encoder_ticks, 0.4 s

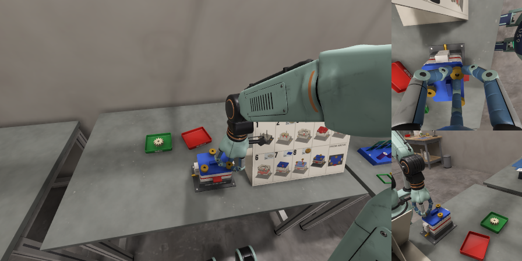R joints 3 -2 123 0 50 -142, 338 -16 129, -1 0 -100, -75 66 0, 20, tips 0 -18 146, 16 9 146, -16 9 146. Torso joints 187. Base. Camera 56 188 619, 69 -19 -70, -27 -96 0
2078,2020,3443,2052,2613,436,20,0,-18,146,16,9,146,-16,9,146,187,0,0,2048

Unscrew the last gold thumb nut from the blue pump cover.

2078,2018,3440,2053,2617,488,25,0,-21,146,19,11,146,-19,10,147,187,0,0,2048
